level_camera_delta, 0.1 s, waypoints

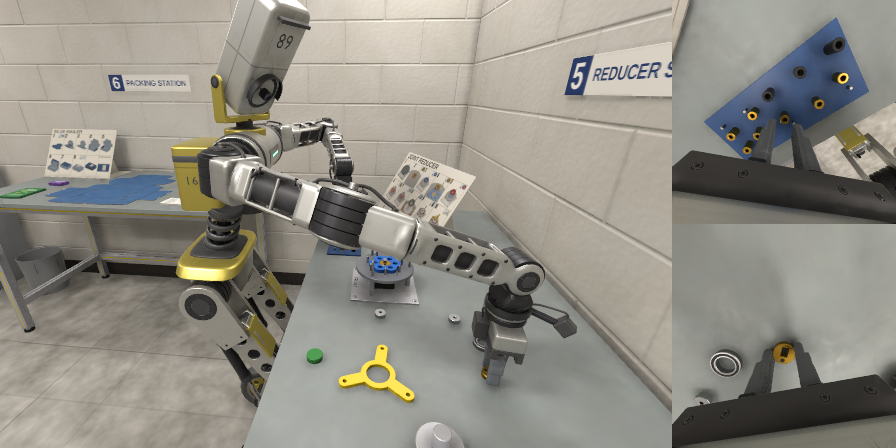R 287 470 446, 0 100 0, -26 0 -97, 28. L 24 435 1047, 0 100 0, -81 0 -58, 23. Base. Camera 485, 0 38 93, 100 -1 0

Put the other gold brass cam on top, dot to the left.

R494479512500501500490 L500500500500500500500 B500500500
